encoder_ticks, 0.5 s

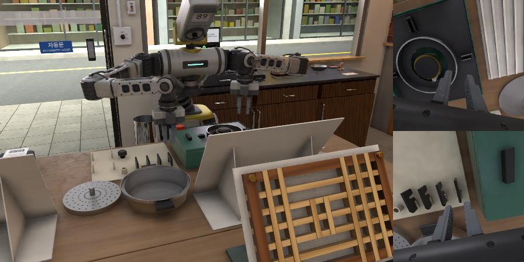R joints 78 51 -78 113 -96 96 -119, 406 -200 105, 0 0 -100, 1 100 0, 20. L joints 88 43 -78 125 95 -100 54, 338 132 162, 0 0 -100, 47 88 0, 24. Torso joints 378. Base. Camera 1477 -443 564, -89 29 -36, 31 95 -1
2938,2626,1162,3330,960,3136,698,20,3045,2538,1166,3471,3129,913,2666,24,378,0,0,2048

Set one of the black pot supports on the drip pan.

2911,2626,1146,3327,930,3107,694,20,3052,2679,1166,3407,3125,907,2583,24,377,0,0,2048
